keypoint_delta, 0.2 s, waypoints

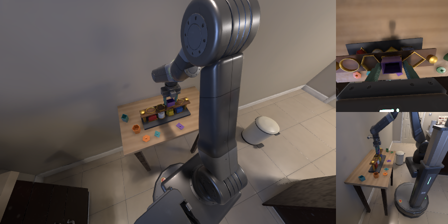R 17 545 506, 0 100 0, 93 0 37, 62. Base. Head 54 52. Camera 1519, 0 79 61, 100 0 0

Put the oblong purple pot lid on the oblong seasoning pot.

R500480501500500498500500498 B500500500
